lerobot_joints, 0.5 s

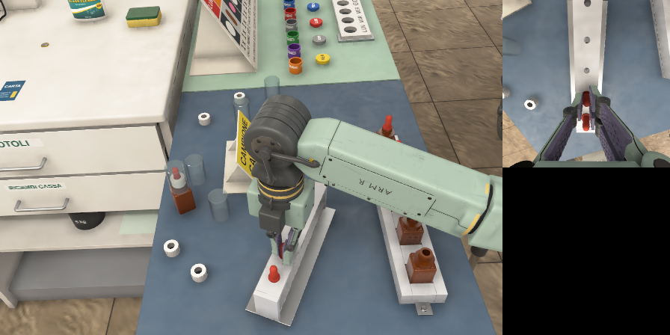R joints -74 105 77 95 74 101 89, 690 210 93, 0 0 -100, -92 40 0, 10. Torso joints 619. Base. Camera 697 639 715, 5 -70 -71, -100 1 -8
{"j1.pos": -73.7, "j2.pos": 105.1, "j3.pos": 77.1, "j4.pos": 94.5, "j5.pos": 73.7, "j6.pos": 101.3, "j7.pos": 89.5, "grip.pos": 8, "t1.pos": 619.1, "forward.pos": 0.0, "left.pos": 0.0, "turn_left.pos": 0.0}

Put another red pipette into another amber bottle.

{"j1.pos": -73.1, "j2.pos": 107.1, "j3.pos": 75.3, "j4.pos": 92.3, "j5.pos": 71.9, "j6.pos": 103.4, "j7.pos": 90.1, "grip.pos": 6, "t1.pos": 619.2, "forward.pos": 0.0, "left.pos": 0.0, "turn_left.pos": 0.0}
